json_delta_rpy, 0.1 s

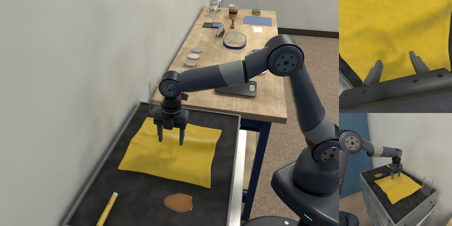R 475 -316 69, 0 0 -100, -70 72 0, 65. Camera 898 396 756, -42 -71 -57, -86 51 0

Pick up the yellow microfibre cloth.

{"arm": {"position": {"x": -0.1, "y": 0.3, "z": -12.3}, "rotation": {"roll": 0.4, "pitch": 0.3, "yaw": -0.3}, "grip": 0.57}}
